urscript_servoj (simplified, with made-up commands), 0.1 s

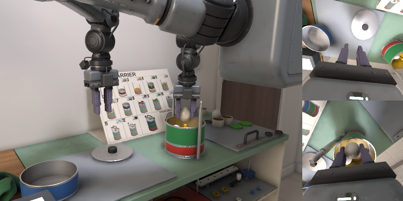R joints 105 3 -113 118 -69 0 61, 332 -2 131, 9 -6 -99, -62 -78 0, 43. L joints 121 65 -124 129 -78 7 -30, 369 324 195, 0 0 -100, -1 -100 0, 28. Torso joints 480. Base. Camera -370 693 414, 78 -59 -23, -60 -80 1
right: servoj([1.8313, 0.0466, -1.9676, 2.0580, -1.2051, 0.0037, 1.0686])
right: rq_move(139)
left: servoj([2.1180, 1.1369, -2.1583, 2.2464, -1.3661, 0.1218, -0.5216])
left: rq_move(180)
set_torso([0.480])
set_base([0.000, 0.000, 0.0000])

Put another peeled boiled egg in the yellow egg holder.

right: servoj([1.7977, 0.0372, -1.9956, 2.0382, -1.1911, -0.0332, 1.0577])
right: rq_move(145)
set_base([0.000, 0.000, 0.0001])
